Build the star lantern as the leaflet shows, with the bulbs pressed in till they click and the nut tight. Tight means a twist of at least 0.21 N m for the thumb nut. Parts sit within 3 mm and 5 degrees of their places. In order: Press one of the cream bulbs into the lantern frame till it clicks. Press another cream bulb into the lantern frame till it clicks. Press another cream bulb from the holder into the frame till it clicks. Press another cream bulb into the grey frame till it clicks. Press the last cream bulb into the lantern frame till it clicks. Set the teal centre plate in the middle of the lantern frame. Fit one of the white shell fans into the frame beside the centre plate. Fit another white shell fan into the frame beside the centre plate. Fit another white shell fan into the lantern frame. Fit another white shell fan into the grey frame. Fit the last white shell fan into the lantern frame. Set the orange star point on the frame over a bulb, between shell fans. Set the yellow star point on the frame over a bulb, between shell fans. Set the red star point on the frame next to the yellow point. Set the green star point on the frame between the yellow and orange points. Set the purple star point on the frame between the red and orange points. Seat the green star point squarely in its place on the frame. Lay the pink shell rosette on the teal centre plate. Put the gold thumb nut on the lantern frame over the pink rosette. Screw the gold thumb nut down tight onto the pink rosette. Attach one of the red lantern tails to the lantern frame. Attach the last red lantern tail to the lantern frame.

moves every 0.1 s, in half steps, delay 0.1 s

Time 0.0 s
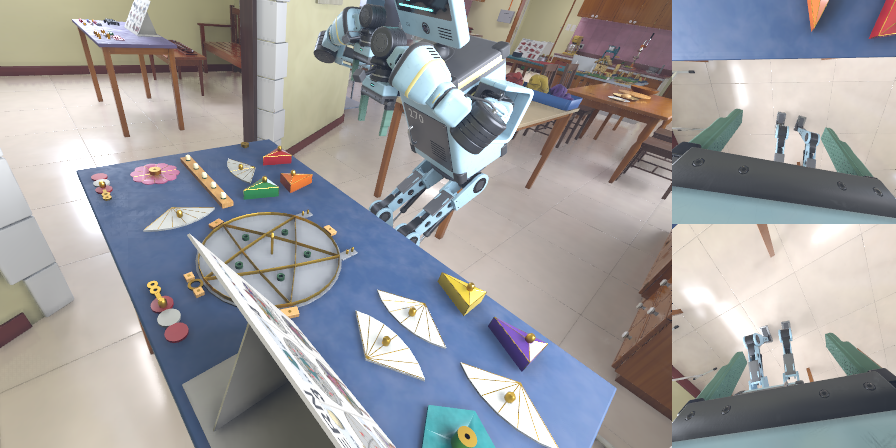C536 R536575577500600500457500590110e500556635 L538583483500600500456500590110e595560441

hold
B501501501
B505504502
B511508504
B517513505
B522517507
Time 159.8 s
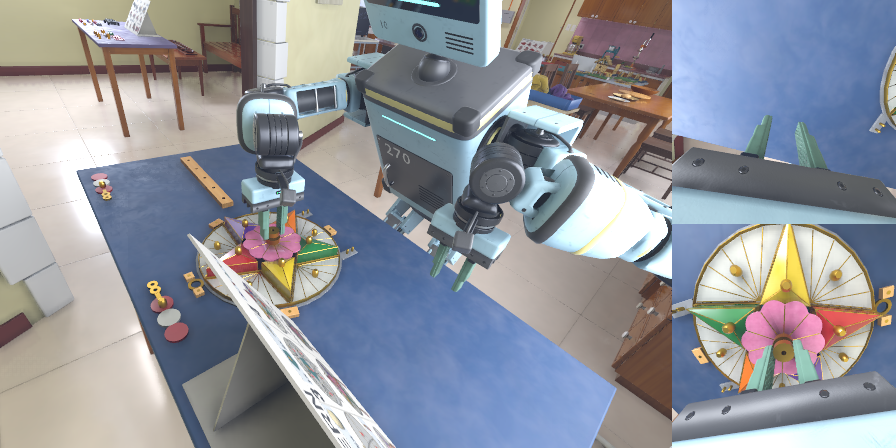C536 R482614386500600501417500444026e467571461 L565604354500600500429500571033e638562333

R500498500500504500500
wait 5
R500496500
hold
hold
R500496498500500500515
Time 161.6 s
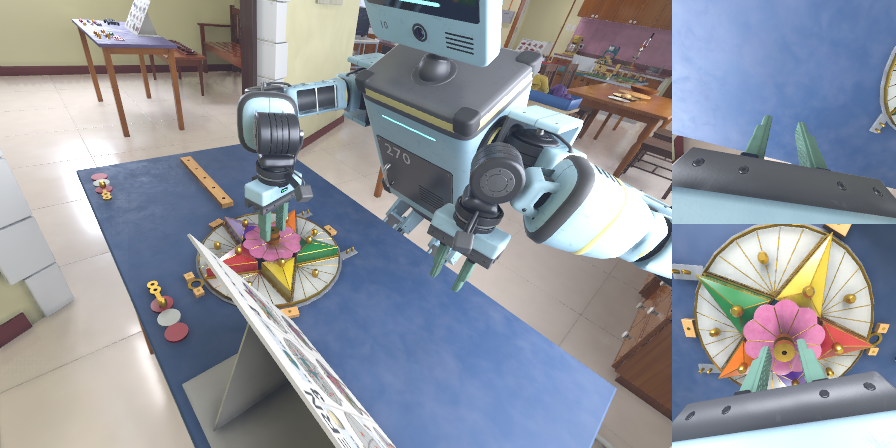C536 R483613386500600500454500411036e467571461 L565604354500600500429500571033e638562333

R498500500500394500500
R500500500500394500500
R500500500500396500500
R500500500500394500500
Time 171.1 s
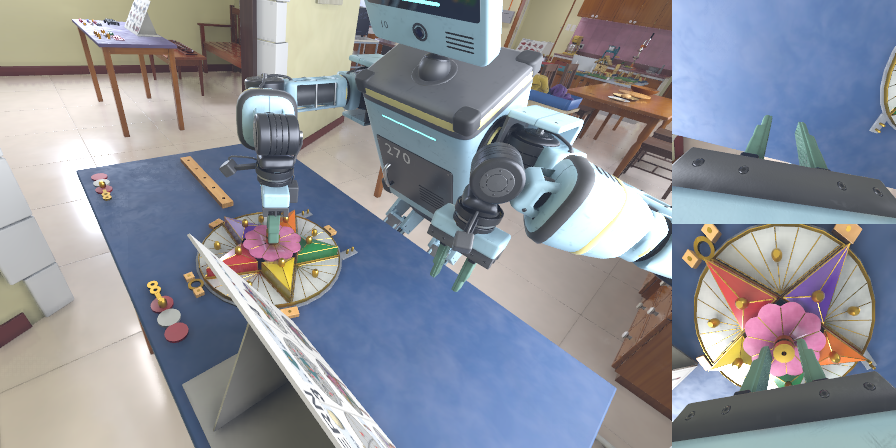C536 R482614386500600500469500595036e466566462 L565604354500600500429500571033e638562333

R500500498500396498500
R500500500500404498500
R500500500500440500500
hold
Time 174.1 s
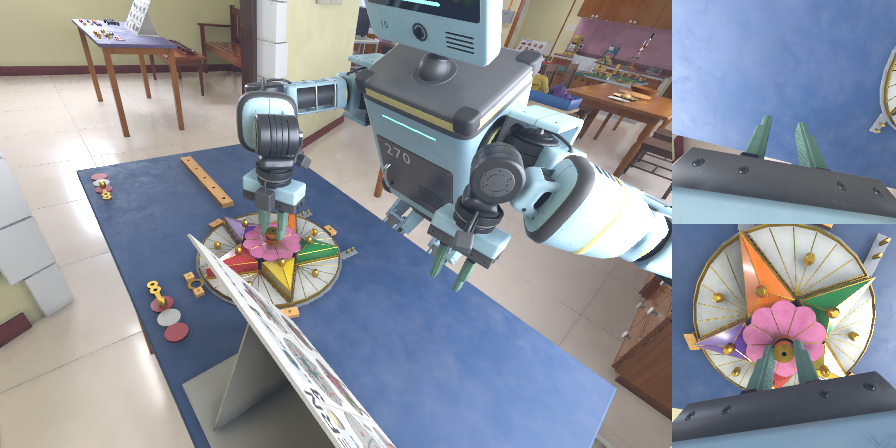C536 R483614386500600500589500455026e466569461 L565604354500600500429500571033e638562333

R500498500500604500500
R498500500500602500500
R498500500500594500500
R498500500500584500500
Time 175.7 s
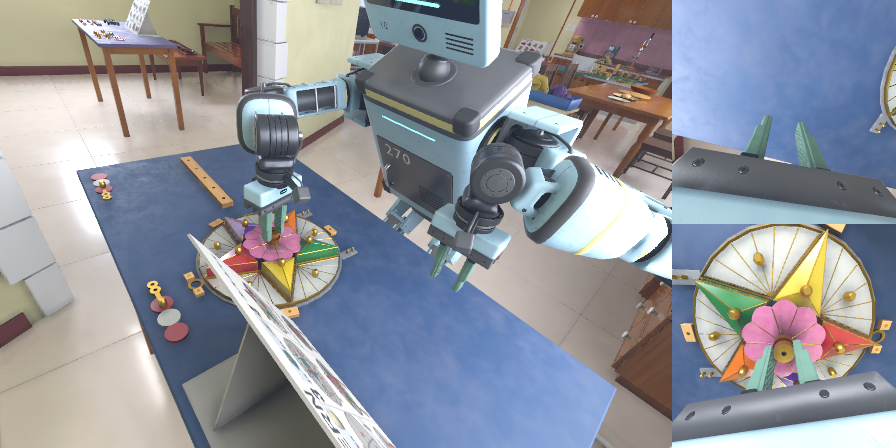C536 R483614386500600500442500419026e467571461 L565604354500600500429500571033e638562333

hold
hold
hold
R502492500
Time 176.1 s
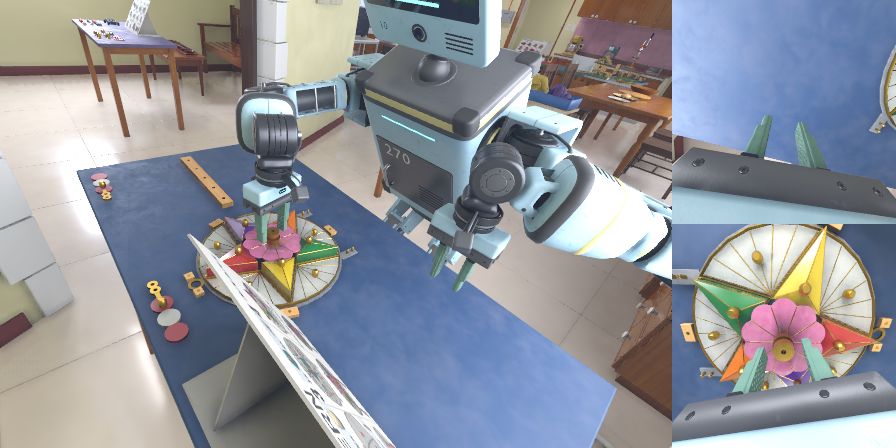C536 R482614387500600500441500419048e466571461 L565604354500600500429500571033e638562333

R500480500
R500472500
R500474500
R500482500
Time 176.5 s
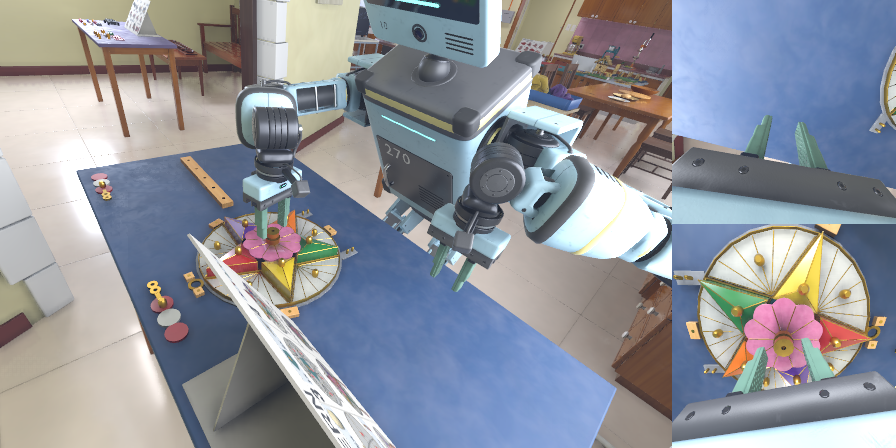C536 R482610387500600500441500419048e466569461 L565604354500600500429500571033e638562333

hold
hold
hold
B502498500
B509492500
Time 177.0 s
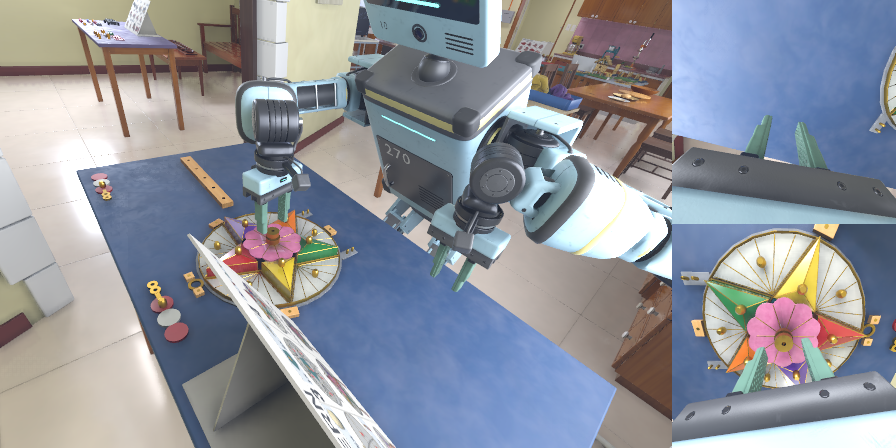C536 R482608387500600500441500419048e466568461 L565604354500600500429500571033e638562333

B518484500
B527477500
B532473501
B535471501
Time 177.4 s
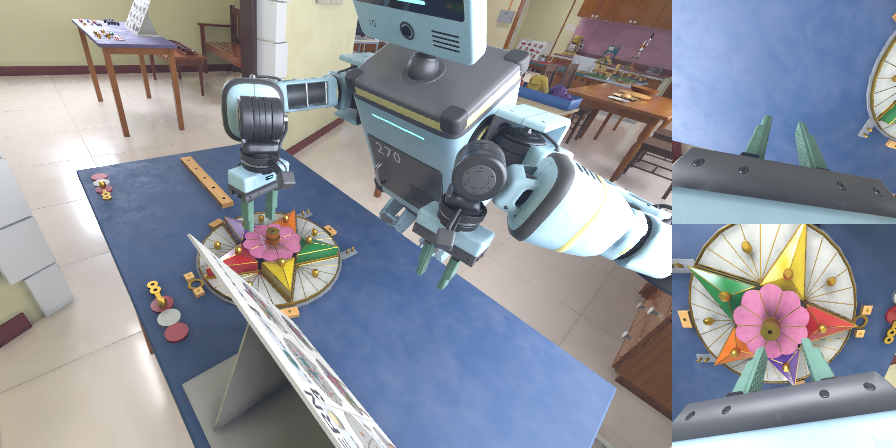C536 R473608387500600500441500419048e457568461 L555604354500600500429500571033e628562333

B534471501
B530474500
B523480500
B515487500
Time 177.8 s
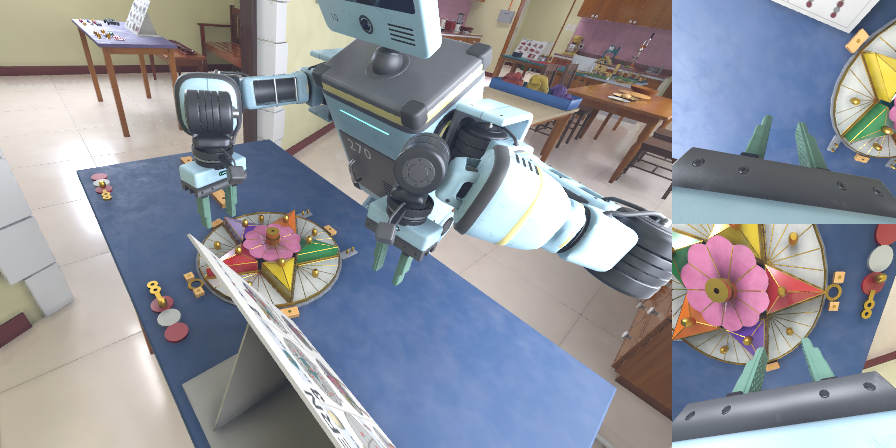C536 R453608387501600500441500419048e437568461 L535604355500600500429500571033e609562334

hold
hold
hold
hold
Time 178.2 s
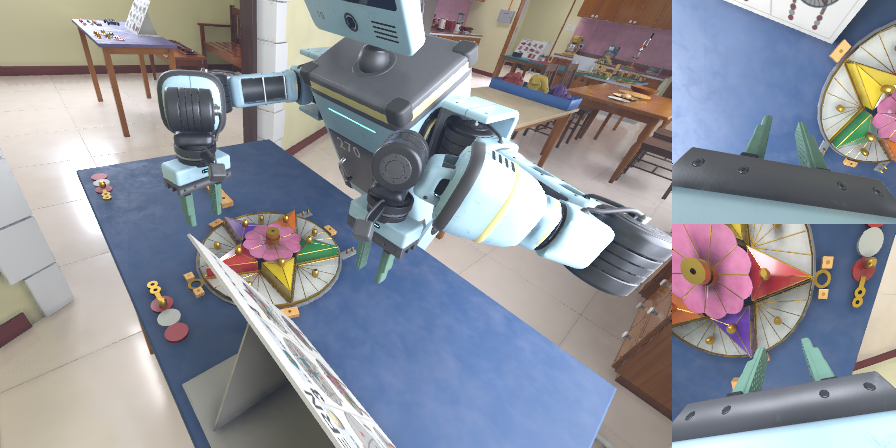C536 R448608387500600500441500419048e432568461 L531604355500600500429500571033e604562334

hold
hold
hold
hold
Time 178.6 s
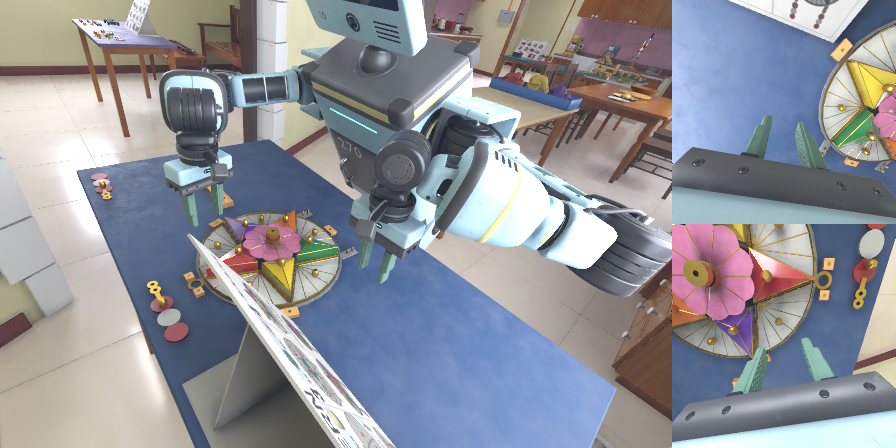C536 R449608387500600500441500419048e433568461 L531604355500600500429500571033e604562334

R489490505500492500486
R477480512500482500500e488476515
R460484522500462500500e479470528
R445492531500442500500e474482540
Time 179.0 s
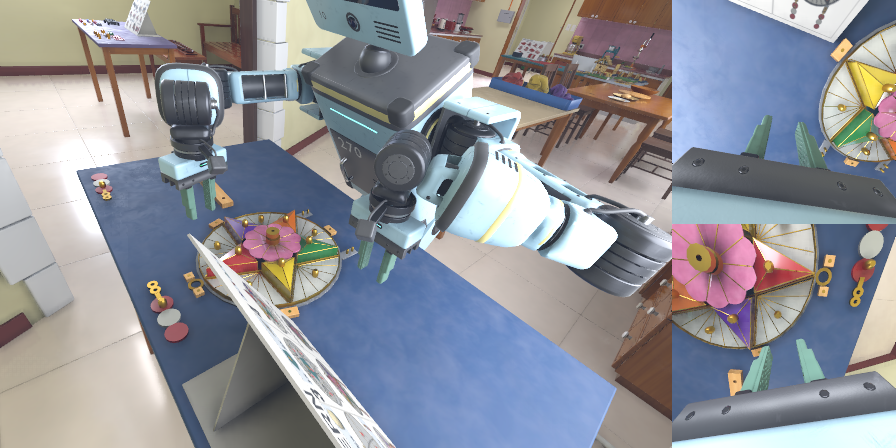C536 R445605389500600500450500413034e431566463 L531604355500600500429500571033e604562334

R438500534500432500500
R438500534500424500500
R443500533500420500500
R447500531500422500500
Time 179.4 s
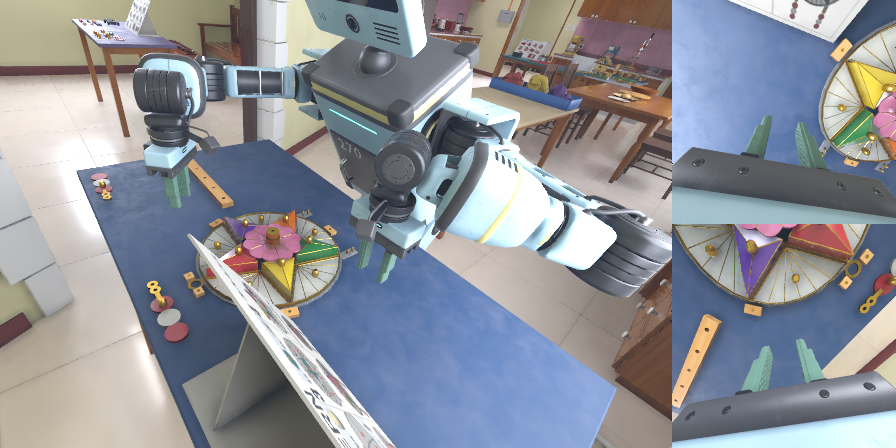C536 R432605396500600500503500400034e426563471 L531604355500600500429500571033e604563334

R451500529500422500500
R451502529500420500500
R453502528500422502500
R455500528500422502500
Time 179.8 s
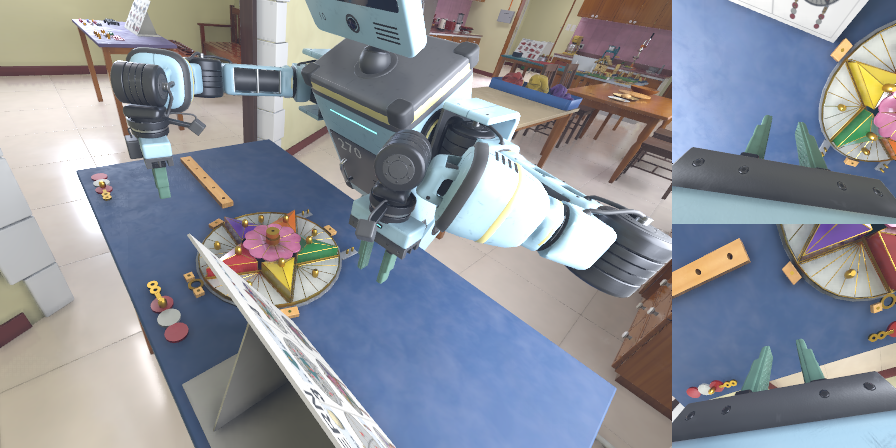C536 R420605403500600500559500419034e423563478 L531604355500600500429500571033e604563334

R457498528500420500500
R457500526500422500500
R455502524500422500500
R454502522500420500500
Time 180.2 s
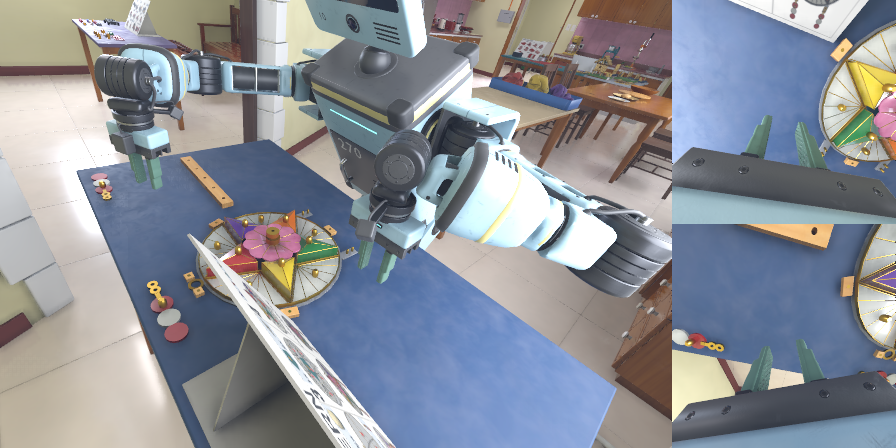C536 R411605409500600500594500467034e420563484 L531604355500600500429500571033e604563334

R456500522500420500500
R458498522500422500500
R457498526500422500500
R457500526500422502500
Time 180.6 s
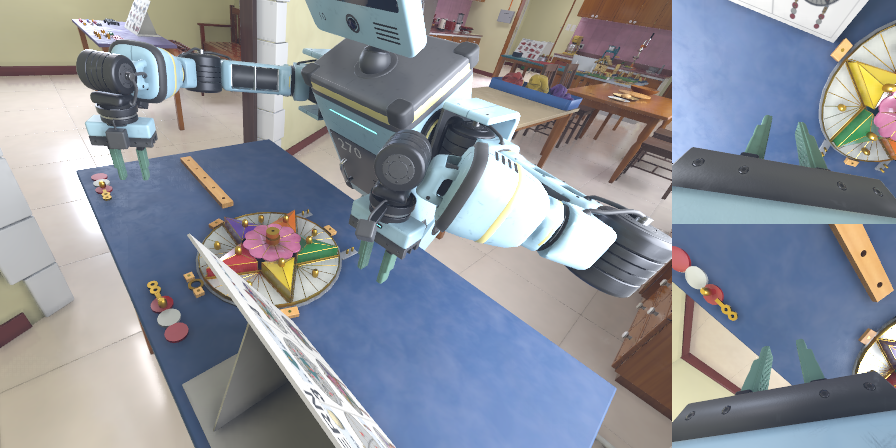C536 R401605414501600500596499526034e419563487 L531604355500600500429500571033e604563334

R455500524498420502500
R453500524500420500500
R453500526500422500500
R453500526500420500500
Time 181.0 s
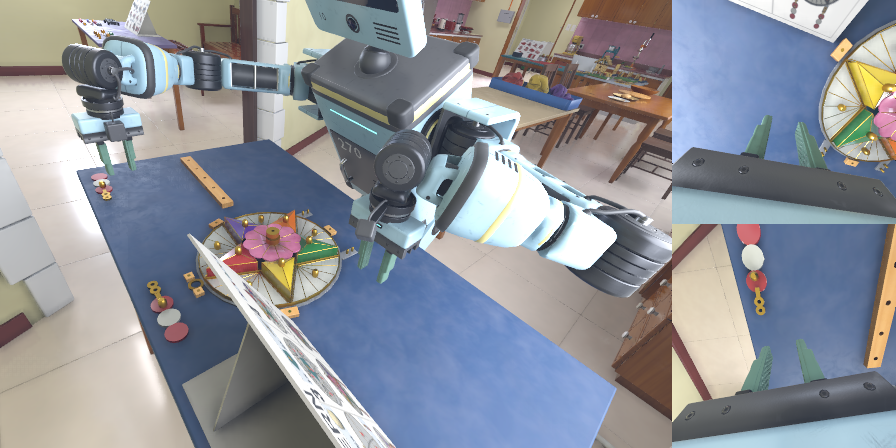C536 R391605420500600500564500577034e419562490 L531604355500600500429500571033e604563334

R451500529500420500500
R449504531500420500500
R445512531500420500500
R445522531500422500500
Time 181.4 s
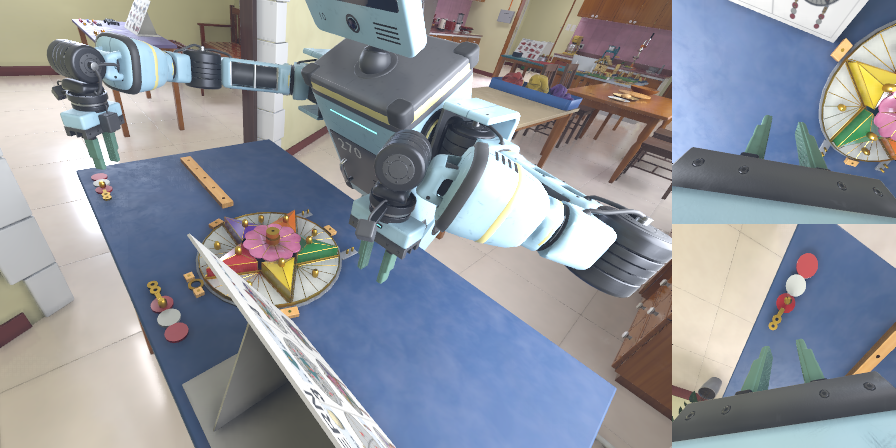C536 R380606426501600500509500600034e418562492 L531604355500600500429500571033e604563334

R451538525500428502500
R462548520500438502500
R479544512500454500500
R491536505500470500500
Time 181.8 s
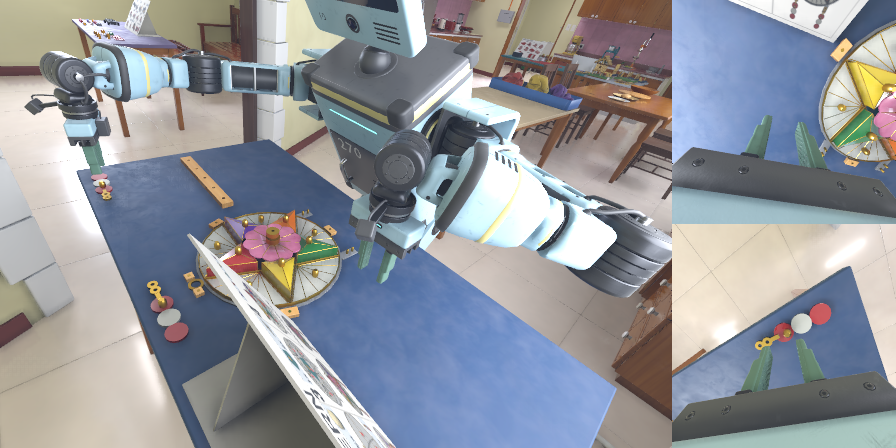C536 R370614431501600500459501591034e418564491 L531604355500600500429500571033e604563334

R498522500500486502500
R500510500
R502504500500500500500
hold
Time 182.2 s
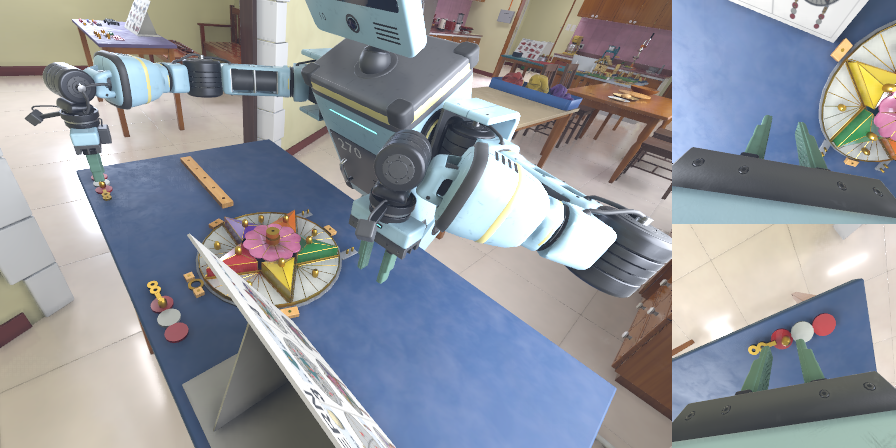C536 R370619432500600500451500587034e418567492 L531604355500600500429500571033e604563334

R500500500
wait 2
R496508500
R494518501
R496524502502500500500
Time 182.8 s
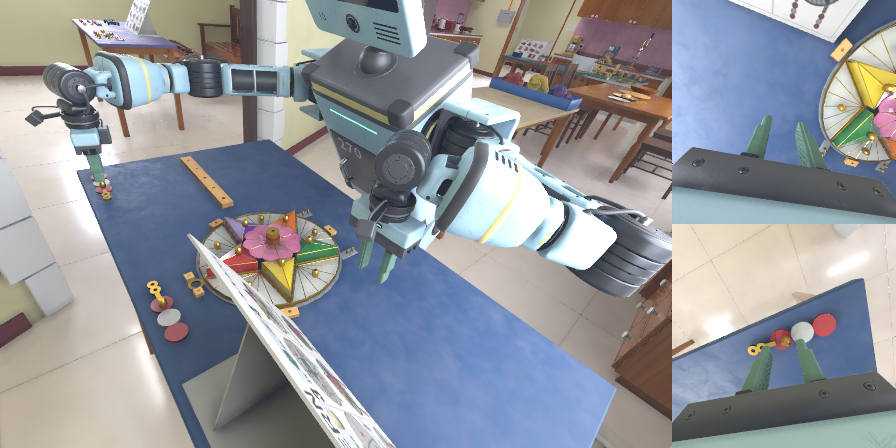C536 R369619432500600500451501587034e418567491 L531604355500600500429500571033e604563334

R500524502
R502520502
R500514502
hold
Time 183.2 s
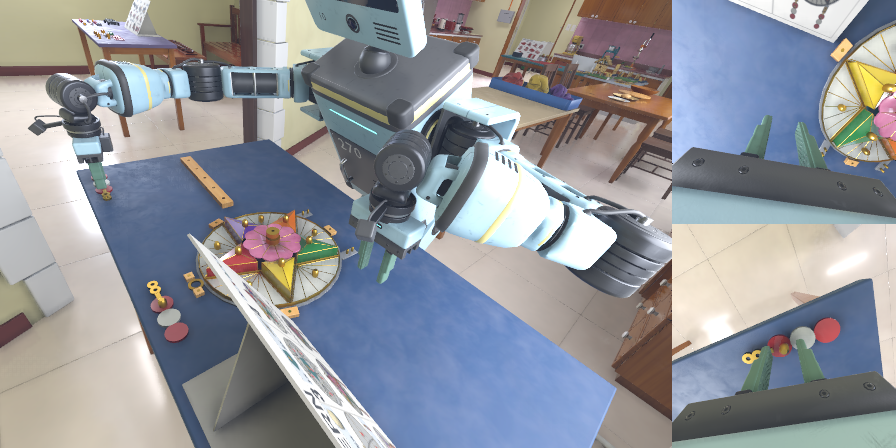C536 R369624432500600500451500587034e419570491 L531604355500600500429500571033e604563334

R500502500
hold
hold
R500500500500500500466
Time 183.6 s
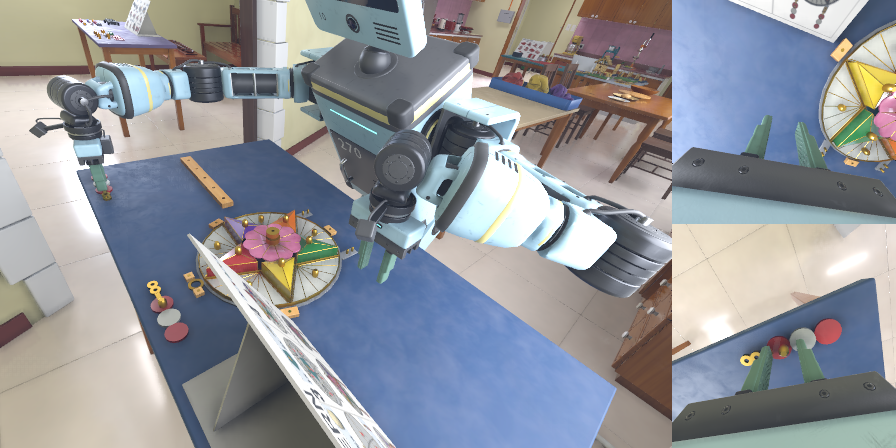C536 R369625432500600500451500587034e419570491 L531604355500600500429500571033e604563334

hold
hold
hold
hold
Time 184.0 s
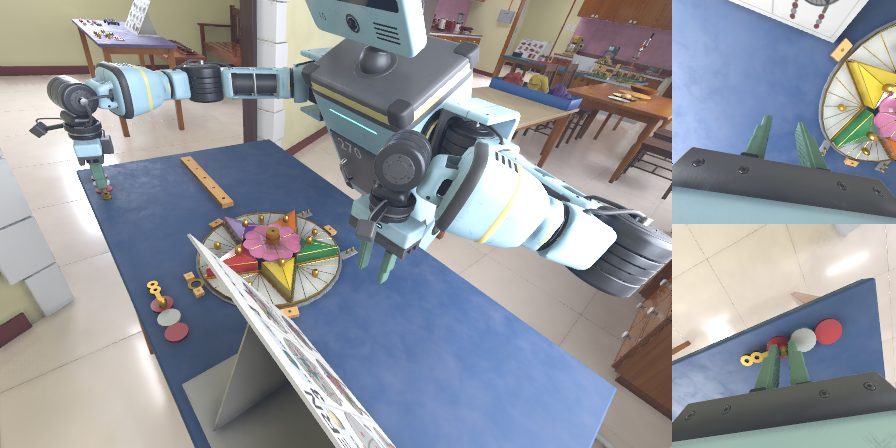C536 R369625432500600500451500587013e419570491 L531604355500600500429500571033e604563334

hold
R500498500
R500486500
R500470500
R500448500
R502436500
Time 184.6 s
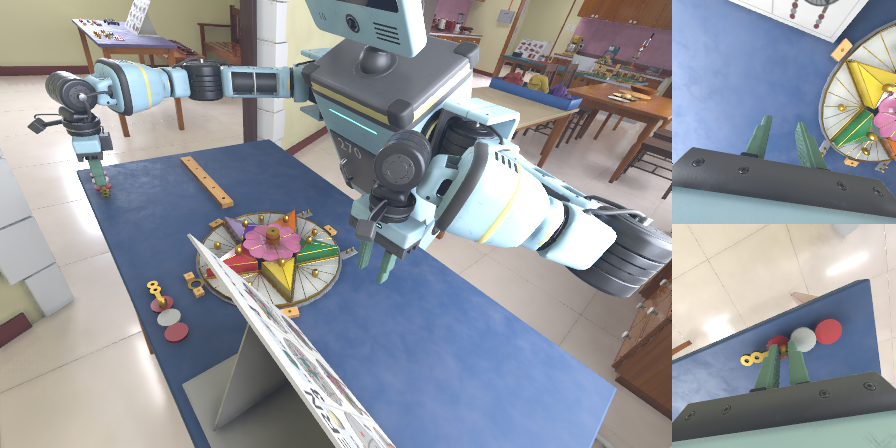C536 R369622432500600500451500587012e418568491 L531604355500600500429500571033e604563334

R500436500
R498448500
R498464498
R500478498
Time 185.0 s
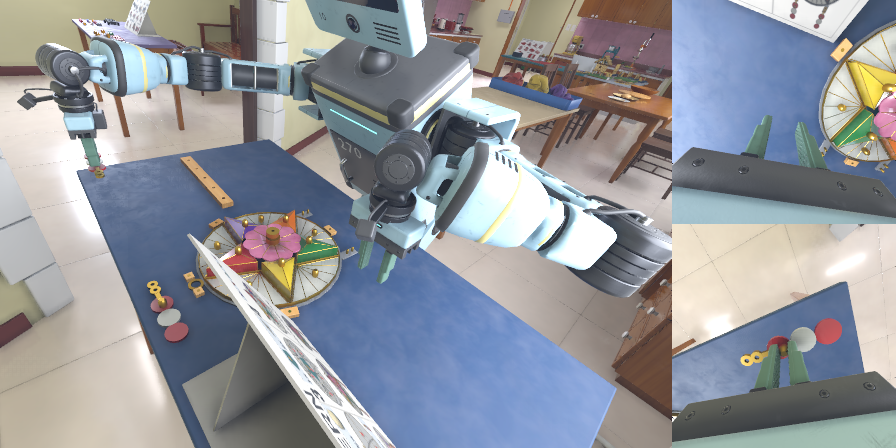C536 R369609432500600500451500587012e419562490 L531604355500600500429500571033e604563334

R500490500
hold
hold
hold
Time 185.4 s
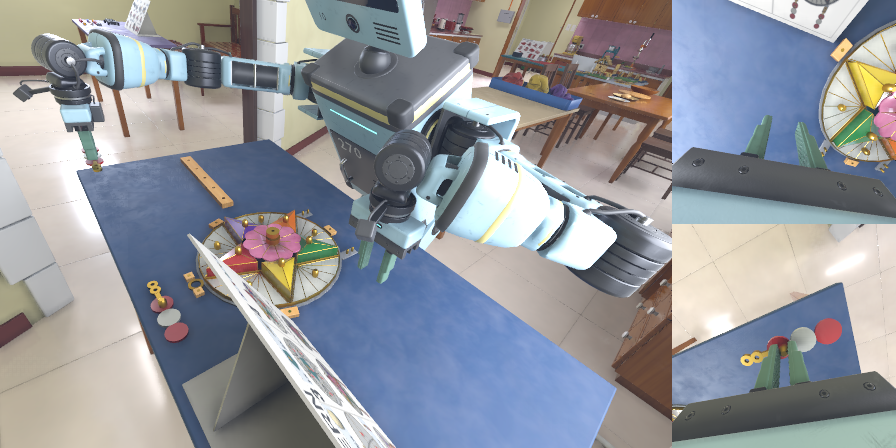C536 R369606432500600500451500587012e419561490 L531604355500600500429500571033e604563334

B495500500
B484500500
B471500500
B466500500
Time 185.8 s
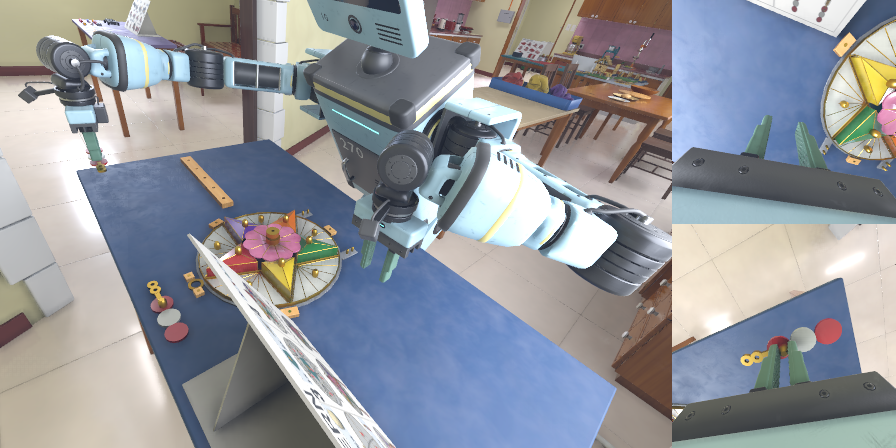C536 R372607434501600501451500587012e421561491 L534605357500600500429500571033e606563335

B473500500
B488500500
hold
hold
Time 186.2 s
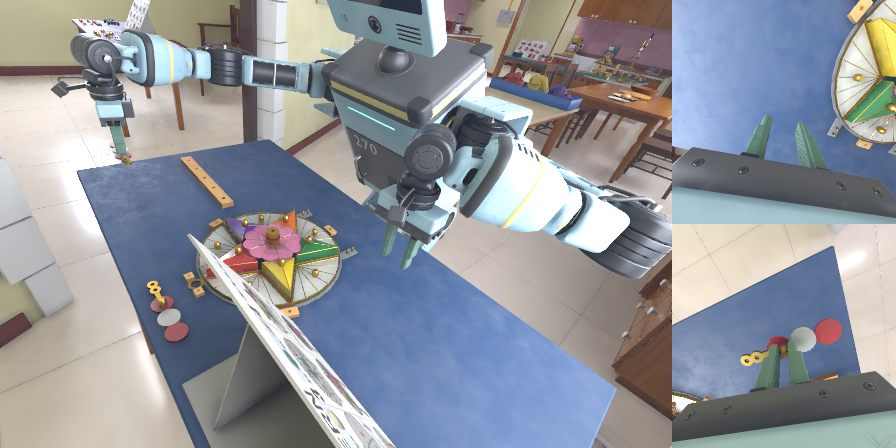C536 R380605441500600500451500587012e430561499 L542604364500600500429500571033e615563343

hold
hold
hold
hold
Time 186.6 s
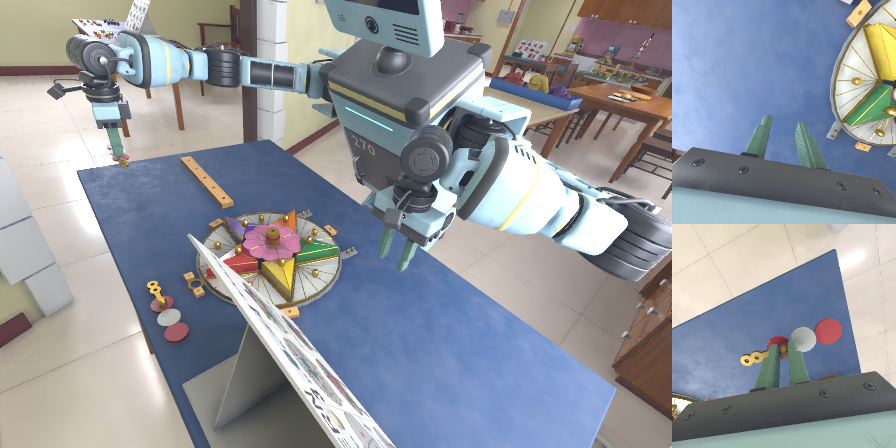C536 R379606441500600500451500587012e429561498 L541604363500600500429500571033e614563342

hold
hold
R502498500
R512488499500502500500
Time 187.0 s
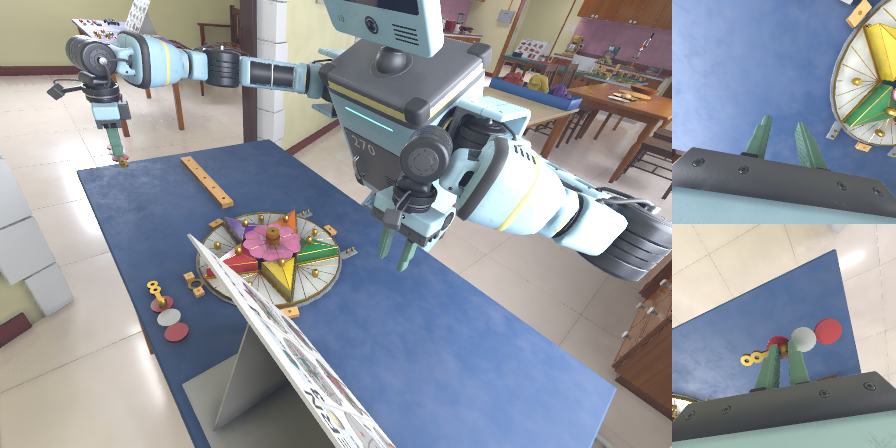C536 R379606441500600500451500587012e429561498 L541604363500600500429500571033e614563342

R528480499500506500500
R556484499500512500500
R582494500500518500500
R601500498500524498500
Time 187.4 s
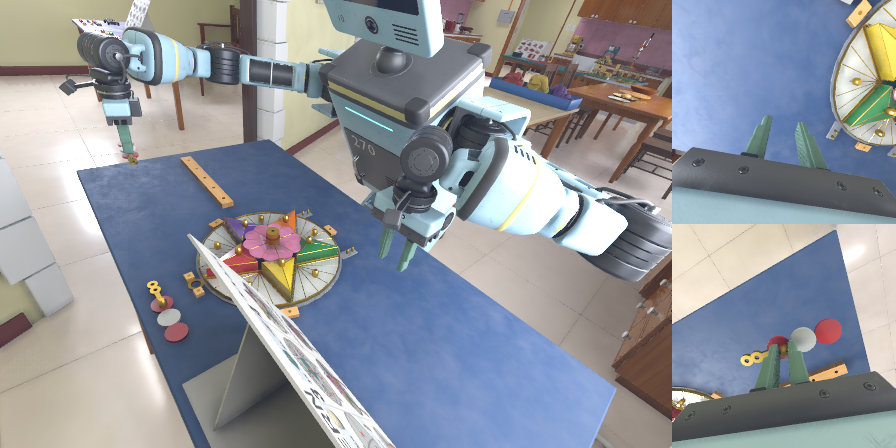C536 R388603440499600500457499590012e428560504 L541604363500600500429500571033e614563342

R609502497500530498500
R611504495500534498500
R611502495500538498500
R611500495500540498500
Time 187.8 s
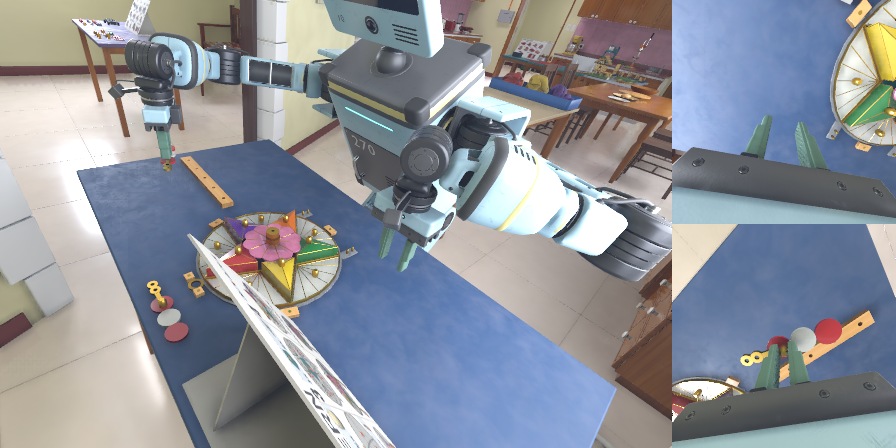C536 R412603439499600500479500598012e427563513 L541604363500600500429500571033e614563342

R609498497500542498500
R609500497500542498500
R609502495500544498500e502496484
R611500493500544498500
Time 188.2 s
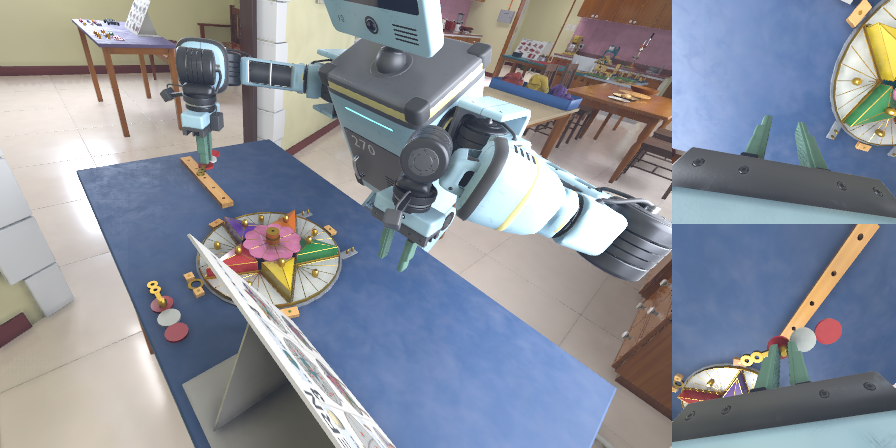C536 R436603439500600500511500599012e427564514 L541604363500600500429500571033e614563342

R611498491500544500500
R611498493500544498500
R609498497500544498500
R607498498500542500500
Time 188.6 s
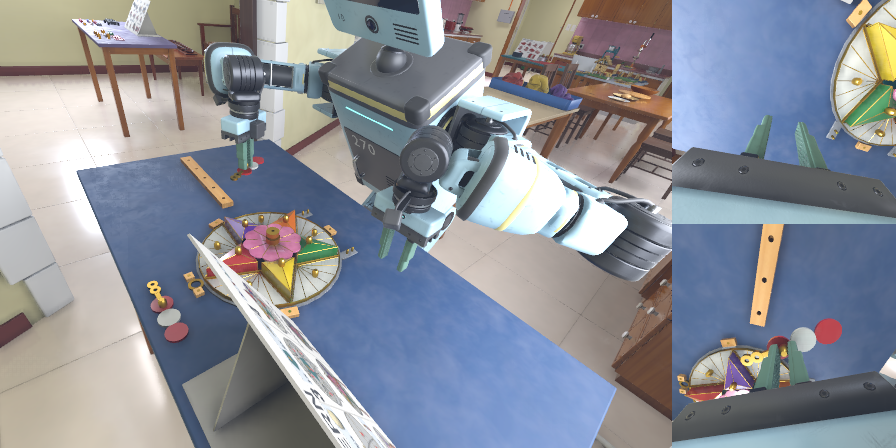C536 R461603437500600500543500590012e427563506 L541604363500600500429500571033e614563342

R609498497500540500500e514486439
R611500495500540498500e521482430
R611502495500538498500
R609508497500534500500
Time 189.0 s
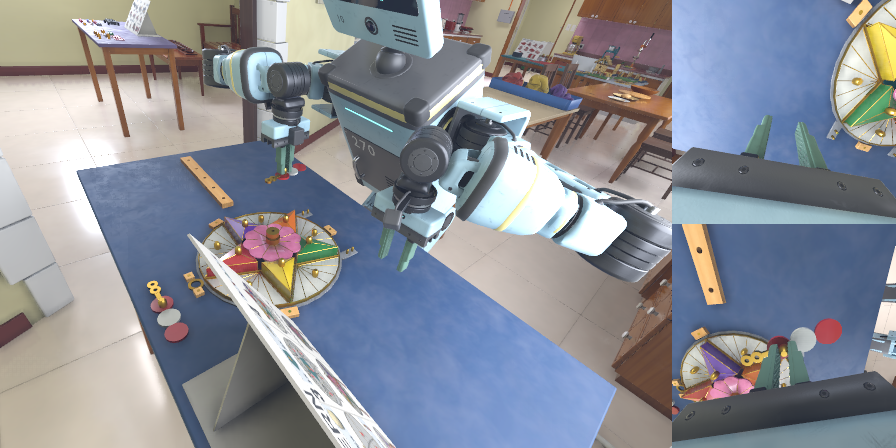C536 R485603437500600500568500573012e431560493 L541604363500600500429500571033e614563342

R603520496500530500500
R579540496500524498500
R550556499500518498500
R524556500
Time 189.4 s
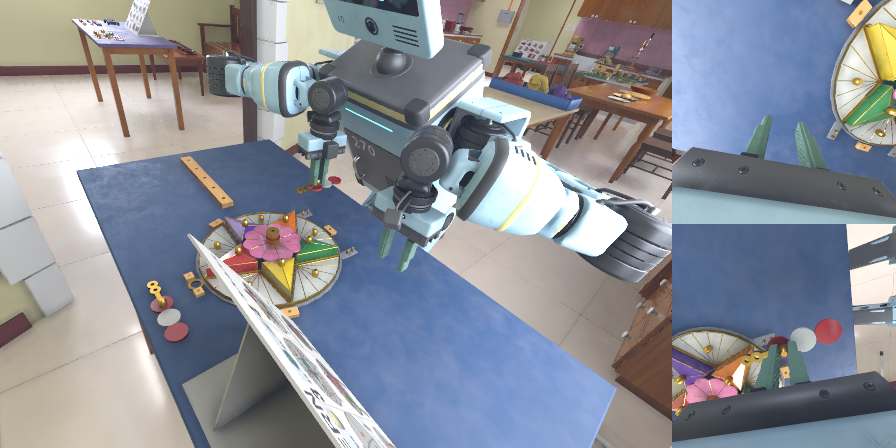C536 R505609436500600501582500557012e438560476 L541604363500600500429500571033e614563342

R508548499498504500500
R502532500
R500518500
hold
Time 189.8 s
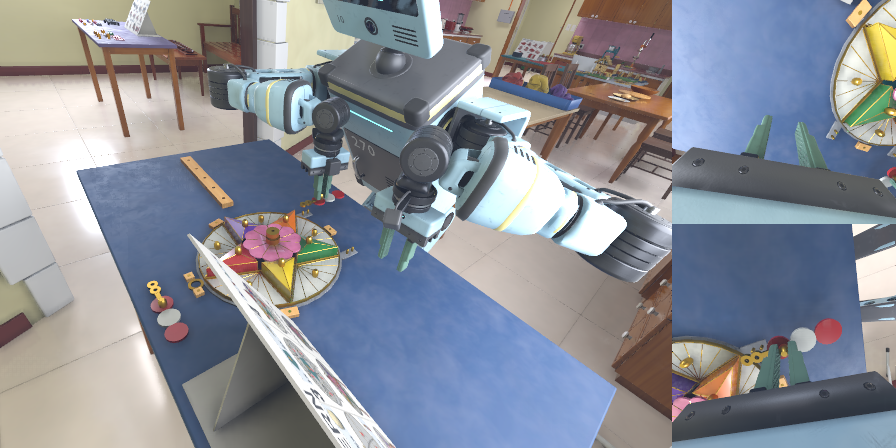C536 R507618436500600500584500555012e440566474 L541604363500600500429500571033e614563342

R500502500
hold
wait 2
R500506500500502500500
R502512500
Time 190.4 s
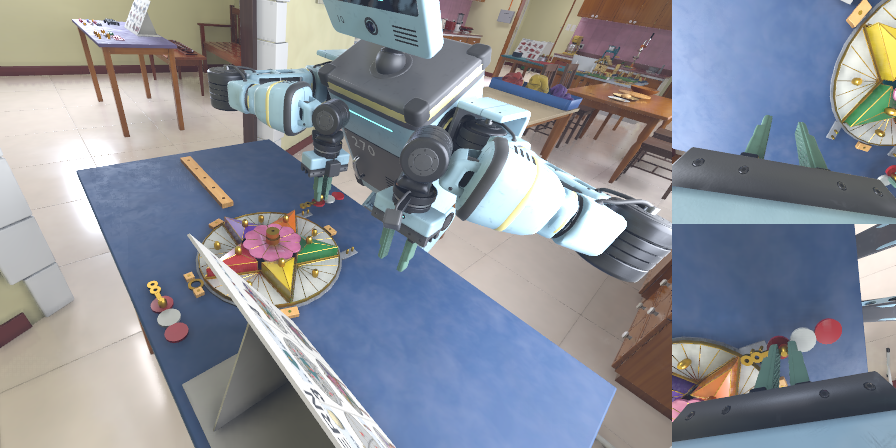C536 R507619436500600500584500554012e440567474 L541604363500600500429500571033e614563342

R502514500500502500500
R502512500
R502510500
R502508500
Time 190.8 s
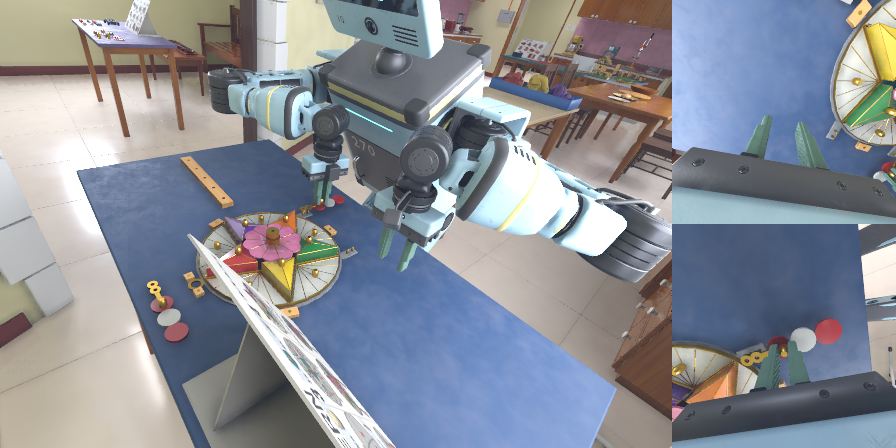C536 R507622436500600500585500553012e440569474 L541604363500600500429500571033e614563342

R500508500
R500508500
R500510500
R500510500
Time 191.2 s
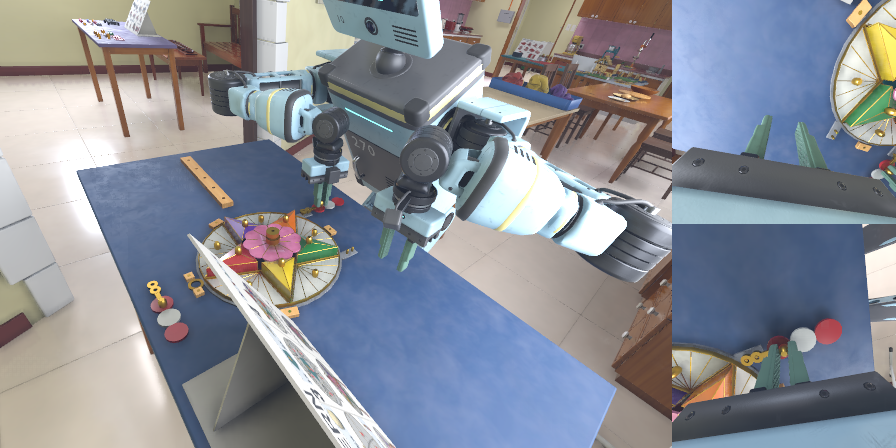C536 R508624436500600500585500553012e440570473 L541604363500600500429500571033e614563342

R500508500
R502506500
hold
hold
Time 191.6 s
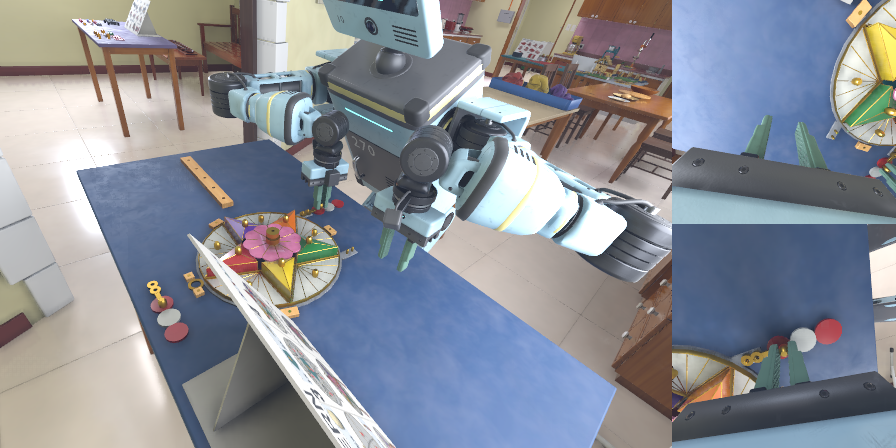C536 R508625436500600500585500553012e440571473 L541604363500600500429500571033e614563342

R502502500500500500521
hold
R500500500
hold
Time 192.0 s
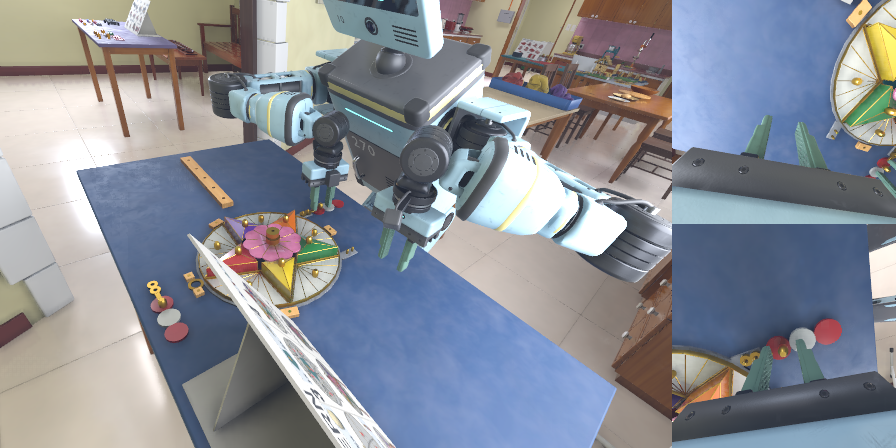C536 R508625436500600500585500553033e440571473 L541604363500600500429500571033e614563342

R498496500
R500482500
R498462500
R494434503
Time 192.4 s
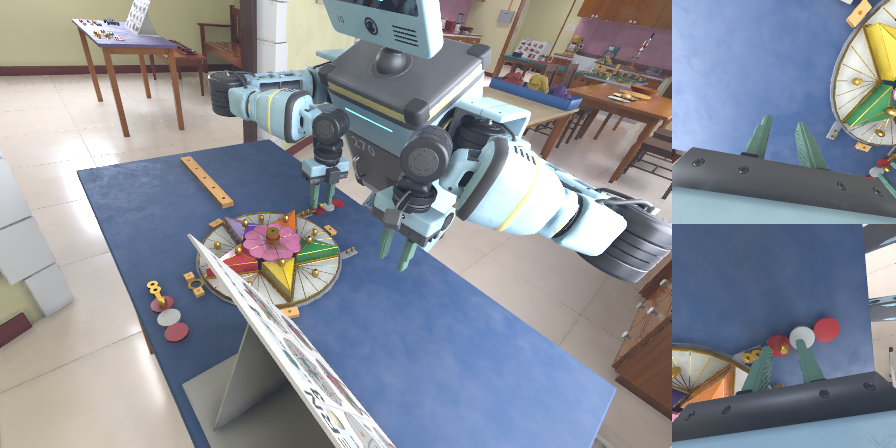C536 R508623436500600500585500553033e440570473 L541604363500600500429500571033e614563342

R483412510e488442519
R459412528
R435428546
R416458562
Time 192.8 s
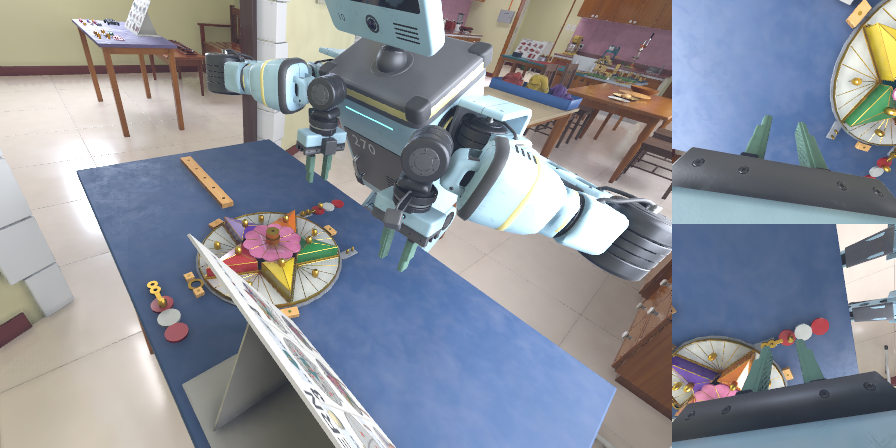C536 R501605440500600500585500553033e437559479 L541604363500600500429500571033e614562342

R405484569
R401498569
R401504569
R403502569e490510640
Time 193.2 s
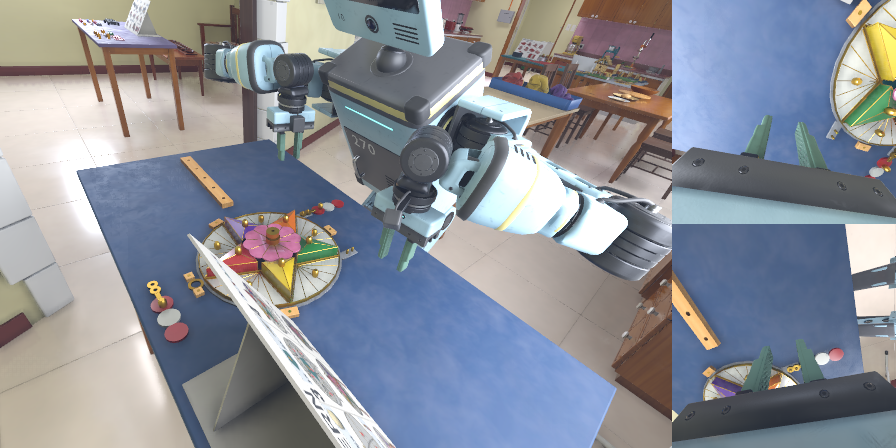C536 R480601455500600499585500553033e428560505 L541604363500600500429500571033e614563342

R405498567e505504633
R407496565
R407500563
R414504560
